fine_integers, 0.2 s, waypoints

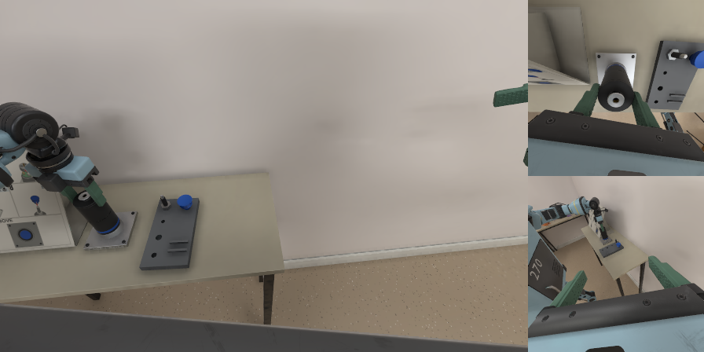R 365 -284 434, 24 88 -41, 97 -24 4, 110. L 432 452 142, 0 0 -100, -5 -100 0, 57. Base. Head 4 46. Camera 94 6 602, 69 5 -72, 7 -100 0
36496,-28448,43448,-17229,-13757,-11499,11000,43226,45201,14216,31401,-748,27,5685,0,0,0,698,8023

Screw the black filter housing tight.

36401,-28434,43433,-17234,-13753,-11492,11000,43079,45254,14231,30535,-7316,-120,4729,34,-41,1,662,7984
